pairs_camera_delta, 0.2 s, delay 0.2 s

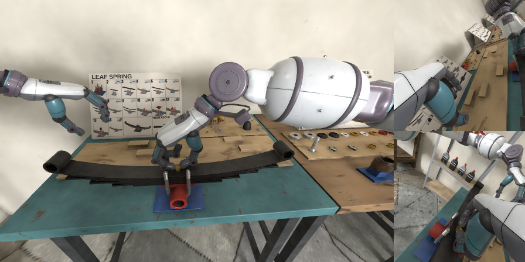R -54 99 415, -6 87 50, -98 4 -20, 2, tips 24 42 133, 27 73 135, 9 55 87. L -335 -25 484, 19 73 65, -69 57 -45, 57, tips 21 -19 153, 30 -97 155, 6 -96 155. Base. Head -4 31. Camera 398, 0 -86 -52

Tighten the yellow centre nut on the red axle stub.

R: position x=+2 y=+1 z=+1 rotation rx=+0.3 ry=+15.8 rz=+10.0 grip=-2 thumb thumb_x=+1 thumb_y=+7 thumb_z=-3 index index_x=+1 index_y=-7 index_z=-3 middle middle_x=+0 middle_y=+0 middle_z=-2 | L: position x=+0 y=+0 z=+0 grip=-1 thumb thumb_x=+0 thumb_y=+0 thumb_z=+0 index index_x=+0 index_y=+0 index_z=+0 middle middle_x=+0 middle_y=+0 middle_z=+0 | base forward=+0 left=+0 turn_left=+0.0
